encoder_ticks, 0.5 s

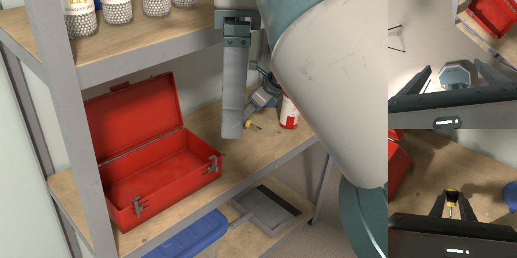R joints 2 50 11 104 36 -84 -149, 551 -641 669, 44 -24 -87, -49 -87 0, 35. L joints 106 3 -69 71 100 -115 73, 600 -53 1091, 0 0 -100, 0 -100 0, 128. Torso joints 555. Camera 608 364 1336, 9 -81 -58, -100 -10 -1
2069,2620,2178,3234,2462,1094,355,35,3259,2079,1262,2853,3180,736,2881,128,555

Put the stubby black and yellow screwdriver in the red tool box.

2085,2611,2157,3271,2431,1091,377,25,3259,2080,1262,2854,3180,736,2881,128,555
